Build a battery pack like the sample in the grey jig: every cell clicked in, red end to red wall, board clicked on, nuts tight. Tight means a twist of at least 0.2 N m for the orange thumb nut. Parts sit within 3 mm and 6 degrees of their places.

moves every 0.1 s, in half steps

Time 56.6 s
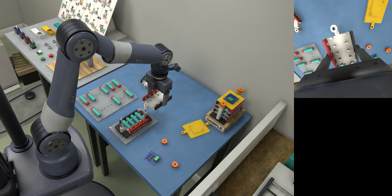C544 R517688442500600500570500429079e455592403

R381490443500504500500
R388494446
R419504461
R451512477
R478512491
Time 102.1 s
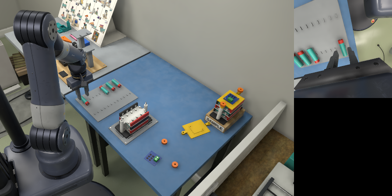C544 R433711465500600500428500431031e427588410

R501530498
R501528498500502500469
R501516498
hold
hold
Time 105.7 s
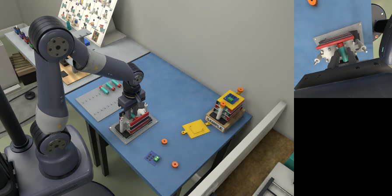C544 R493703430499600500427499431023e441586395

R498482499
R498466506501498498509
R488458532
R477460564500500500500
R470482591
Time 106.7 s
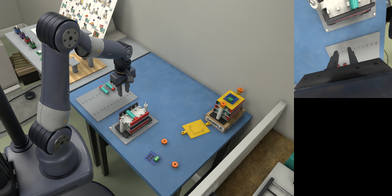C544 R481700466500600499427499431031e442590410

R466530605
R465530607
R466528601
R466526594
R477518569
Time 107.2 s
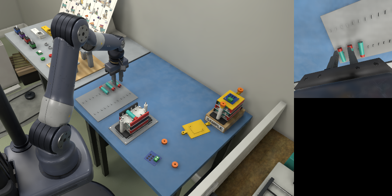C544 R472708493500600499427499432031e444600430

R486512544
R495506517
R498500504
hold
hold
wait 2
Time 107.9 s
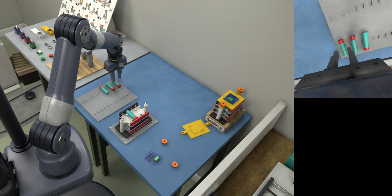C544 R470710500500600500427500432031e444603435

hold
R500498496
hold
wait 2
R499512497
R499524497
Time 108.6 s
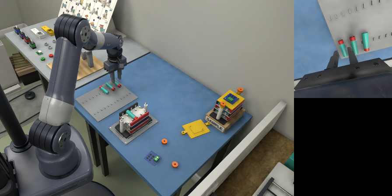C544 R470712499500600500427500432031e444603435

R499530497
R500526496500500500469
R500514496
hold
hold
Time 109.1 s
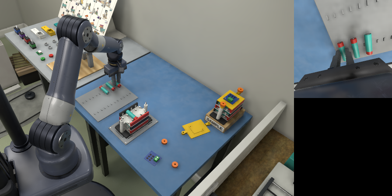C544 R470716499500600500427500432017e445605437

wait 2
R500496496
R504486486
R512472472
R525458441
R539450410
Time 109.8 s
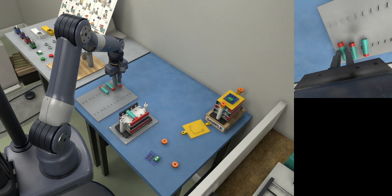C544 R472711493500600500427500432017e445600431

R546448393
R547450390
R547452390
R548452388498498499500
R549452386
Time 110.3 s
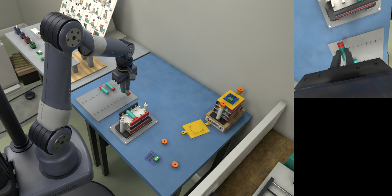C544 R485698464500600500427500431017e443590409

R552456388
R562468396
R568484412
R556504435
R535516463
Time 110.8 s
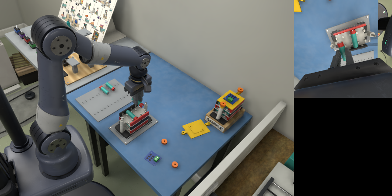C544 R500692440499600500427500431017e443587397

R517514486
hold
R501500498
hold
hold
hold
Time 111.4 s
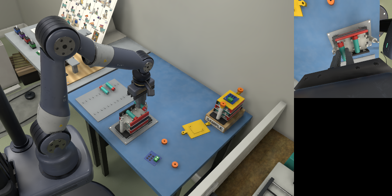C544 R502693438500600500427500431017e444587397

R499510497
R501522498
R501528498
R500528500
R498526499
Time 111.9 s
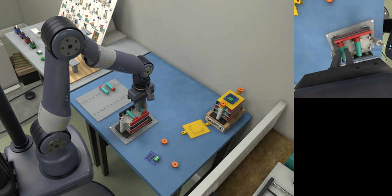C544 R502700438500600500427500431017e447588399

R499522497
R499518497
hold
hold
R499512497499500502515
R499512497499500502505
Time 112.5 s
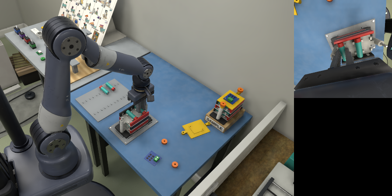C544 R502701438500600500427500431017e448589400

hold
hold
R498486499
R497468501
R483450514
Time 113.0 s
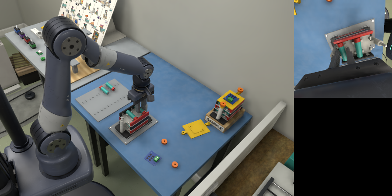C544 R502700438499600500427499431022e447589400

R458442537
R438460563500500500509
R427496584500502500500
R425526599
R428540602502502501500
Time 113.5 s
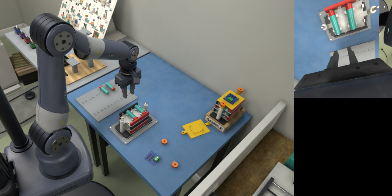C544 R486694456500600499427499432031e441588403

R432544604502504501500
R433544602
R432544604502504501500
R436542599502504501500
R445536583
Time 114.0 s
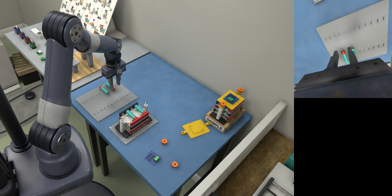C544 R468706484500600499425500434031e441595423

R461526560502502501500
R480514533
R493506512
hold
hold
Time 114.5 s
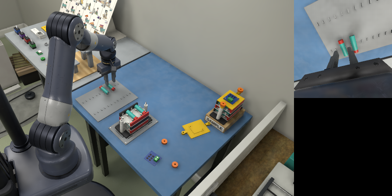C544 R463710493500600500424500435031e440598430

hold
hold
R499510497500496500500
R497522497500492500500
R499530497
R499528497500496500469
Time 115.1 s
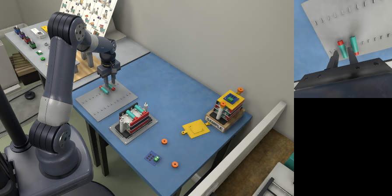C544 R462714493500600499426500432031e441600432

R499518497
hold
hold
R502496496
R504488491
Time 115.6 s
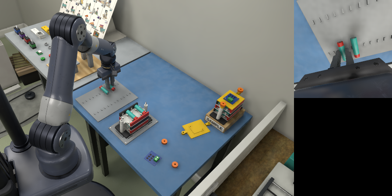C544 R462716492500600499427500432017e441601433

R508476477
R514464447
R524456419
R531454402
R531456398
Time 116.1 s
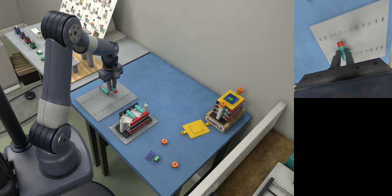C544 R467707477500600500427500432017e440593418

R531458396
R531460396
R533458392
R532458394
R535460393
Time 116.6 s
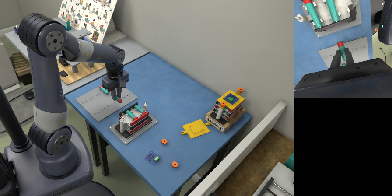C544 R475696449500600500427500432017e434585396

R538464395
R548478403
R555492417
R541508444
R525516467
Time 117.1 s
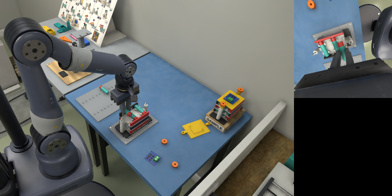C544 R487692426499600500427500432017e430584387

R512512488
R504504495
hold
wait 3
R500500500
hold
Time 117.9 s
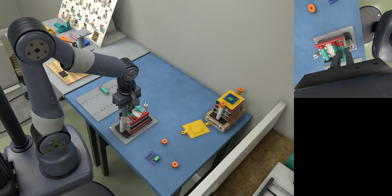C544 R488693425500600499427499432017e431584388

R500500500
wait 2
R499510502
R499522502
R499524502
R500520500
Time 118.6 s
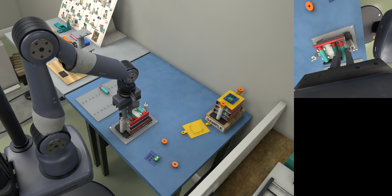C544 R488697425500600499427499432017e434585389

R500512500
hold
hold
R499500497500500500515
R499500497500500500505
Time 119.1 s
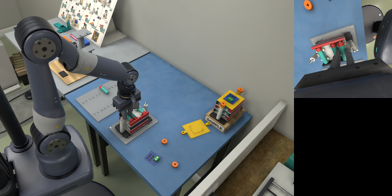C544 R488699425500600499427499432023e435585390

R500496500
R499482502
R492464508
R469462537
R446472570500498500509
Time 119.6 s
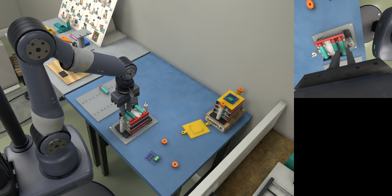C544 R485693429500600499427500432022e431584388

R437496593
R438522604
R442538610502498501500
R444544611
R447542610502498501500
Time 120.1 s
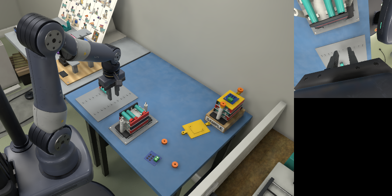C544 R470698456501600499428500430031e434586400

R447544610
R448542606502498501500
R450540601
R461530575502498501500
R474520550
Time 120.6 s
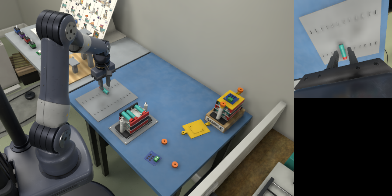C544 R456708483501600499429499429031e436594422

R489508521
R498502506
hold
hold
hold
R501512498502502501500
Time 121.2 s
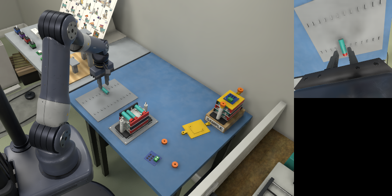C544 R455710486500600499430500429031e436595425

R499524497502506501500
R499528497
R500526500500502500469
R501516498
R501504498500502500500
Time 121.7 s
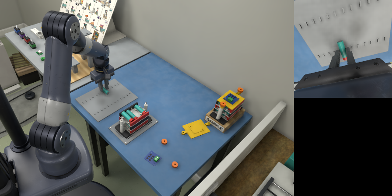C544 R455716486500600499428500431018e437597429

R501498498
R501498498500498500500
R503490493500490500500
R508480486500478500500
R517472477500456500500
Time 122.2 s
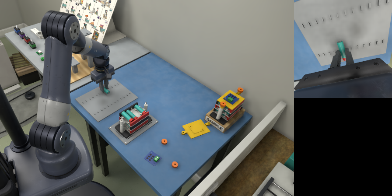C544 R456714485500600500433500426017e437596427

R524472469500436500500
R526474463500426500500
R530476461500422500500
R530478461500422500500
R529478462500422500500
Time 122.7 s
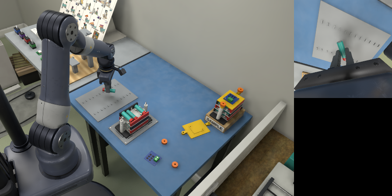C544 R463708476500600500494500400017e438592418

R527480462500422500500
R528480460500422500500
R528480460500422500500
R529480462499422497500
R529478462499420497500
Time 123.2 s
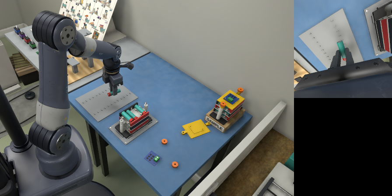C544 R470703466500600500562500421017e439589409

R527478462500422500500
R527480462500424500500
R529480462500422500500
R529480462500422500500
R529480462500422500500
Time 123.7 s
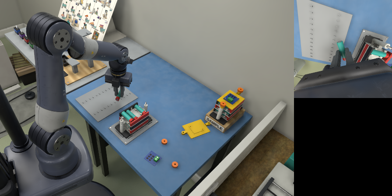C544 R478697456499600500599501483017e438587402

R529480462499422497500
R530480461499422497500
R531480457500422500500
R538480453500426500500
R551484441500440500500
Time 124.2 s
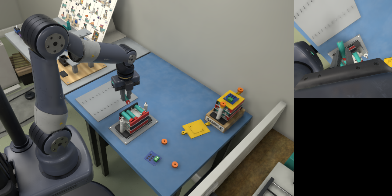C544 R487692445499600500585501552017e437586396

R561492433500456500500
R549506447499476497500
R532516466
R513514486
hold
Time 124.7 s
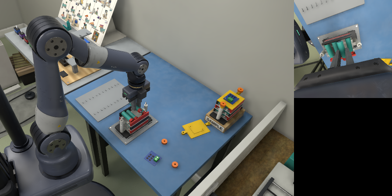C544 R497693434500600500573500569017e440586394

hold
hold
hold
R502510496
R504520495
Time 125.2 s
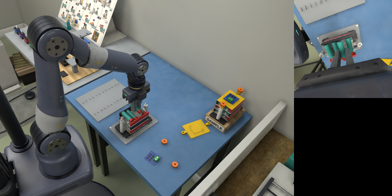C544 R498695433500600499573500569017e441586395

R503524497
R499520497
R499512497
hold
R500498500502500501500
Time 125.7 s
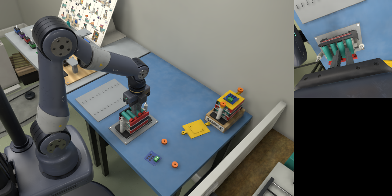C544 R498699433500600500573500569017e443587396

R500498500
hold
R499500497500500500514
R499500497500500500505
hold
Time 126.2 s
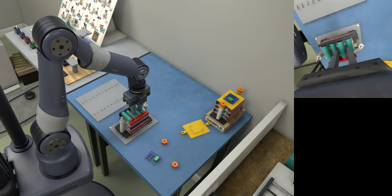C544 R498698433500600500573500569031e443587396

hold
hold
hold
hold
R500500500
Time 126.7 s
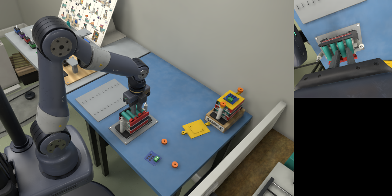C544 R498699433500600500573500569022e443587396

R500498500500500500518
R499486497
R492476492
R479482482
R469498476
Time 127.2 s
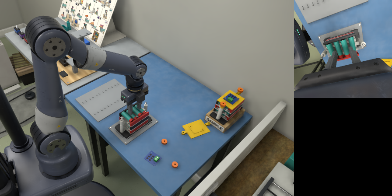C544 R495695431500600500573500569040e440586394

R477512482
R492518492
R499522497
R501524498
R501522498
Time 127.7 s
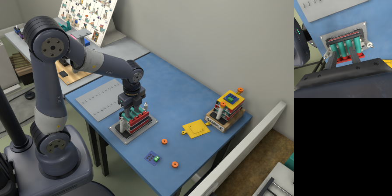C544 R493699429500600500573500569040e439586393

hold
hold
R501498498
R501476498500502500500
R510436498500508500500
R525410498500518500540
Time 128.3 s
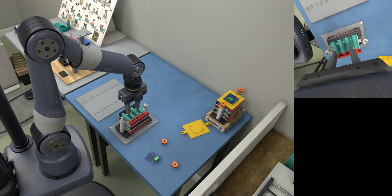C544 R494690429500600500575500566040e436585391

R555428498500540500540
R585462499500562500540
R601492498500574500540
R602512496500574500540
R602520496500574500532
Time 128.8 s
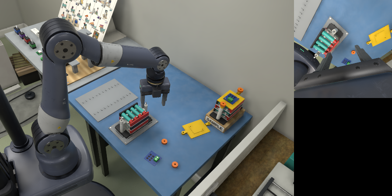C544 R518684429499600500599501512081e447588395

R603522498500574500500
R601522498500574500500
R602522496500576500500
R599520497499574497500
R601520498499574497500
